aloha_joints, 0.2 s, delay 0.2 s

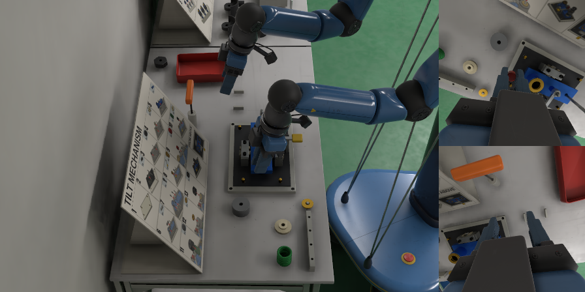R joints -4 18 100 -9 -103 30, 581 -211 136, 26 -13 -96, -47 -88 -1, 56. L joints -14 26 84 -1 -95 4, 623 81 115, 25 -5 -97, -18 -98 0, 17. Torso joints 754. Base. Camera 1071 987 1286, -24 -63 -74, -92 40 -4
[-0.248, 0.454, 1.462, -0.014, -1.662, 0.064, 0.18, -0.076, 0.311, 1.745, -0.155, -1.797, 0.516, 0.60, 0.754, 0.000, 0.000, 0.000]

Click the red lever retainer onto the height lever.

[-0.469, 0.420, 1.525, -0.065, -1.704, 0.272, 0.09, 0.073, 0.333, 1.690, -0.168, -1.671, 0.414, 0.60, 0.754, 0.000, 0.000, 0.000]
